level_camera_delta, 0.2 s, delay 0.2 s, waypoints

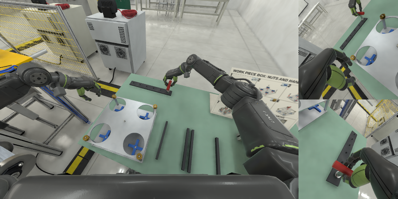R 148 504 534, 0 100 -2, -94 0 35, 19, tips 15 30 124, 23 64 125, 6 65 125, -10 40 65, -21 39 59. L -290 399 334, 1 100 1, -65 1 -76, 31, tips 15 -24 124, 24 -70 126, 6 -70 125, -9 -40 65, -21 -39 59. Base. Head 0 52. Camera 593, 0 79 62, 100 0 0

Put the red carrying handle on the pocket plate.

R500491501500500500482t503526490i498484495m500486495r500500496l501500497 L500500500500500500501t500500500i500500500m499500500r500500499l500501499 B501500500
